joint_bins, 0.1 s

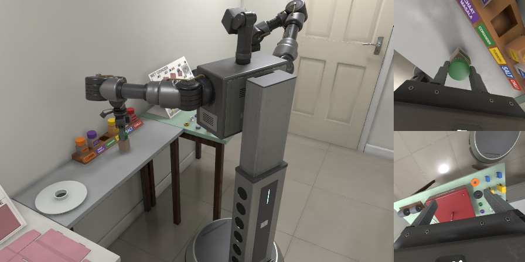R joints -35 130 32 137 -59 14 145, 371 -369 263, 0 0 -100, -31 95 0, 110. L joints 90 46 -108 95 -72 -1 20, 521 367 96, 0 0 -100, 87 -49 0, 45. Torso joints 756. Base. Camera -904 927 996, 70 -51 -51, -59 -81 0

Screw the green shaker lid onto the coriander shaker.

127 128 128 128 128 128 128 255 128 128 127 128 129 128 134 76 129 128 128 128
